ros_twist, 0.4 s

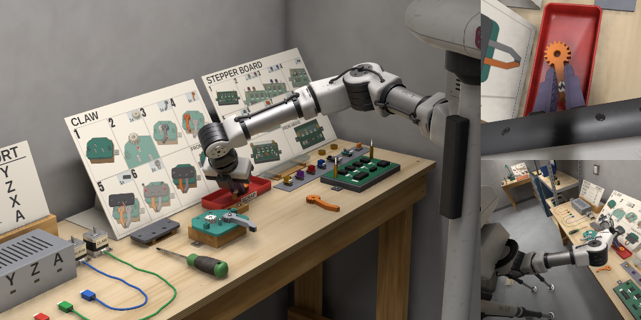R 847 212 28, 42 -45 -78, -73 -69 0, 11. Camera -815 1041 796, 84 -42 -35, -46 -89 -3

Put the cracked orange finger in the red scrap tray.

twist: {linear: {x: -0.001, y: 0.001, z: -0.016}, angular: {x: 0.00, y: 0.01, z: 0.00}}
gripper: {position: 0.022}
